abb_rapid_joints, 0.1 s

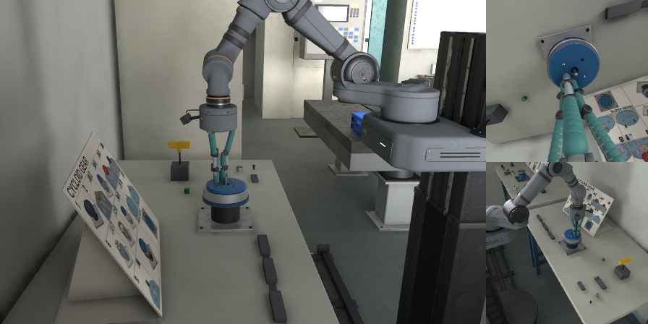R joints 43 -48 41 108 -9 36 146, 539 -76 121, 0 0 -100, -50 87 0, 8. Torso joints 829. Base. Camera 558 1097 532, -7 -95 -30, -100 7 2
MoveAbsJ [43.4,-48.2,41.4,107.6,-9.1,36.1,145.8], vmax, fine, tool0;
g_MoveTo 8.5;
Set_torso [829.1];
Set_base [0.0,0.0,0.0];

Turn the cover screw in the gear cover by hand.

MoveAbsJ [43.3,-48.2,41.3,107.5,-9.1,36.3,145.8], vmax, fine, tool0;
g_MoveTo 23.5;
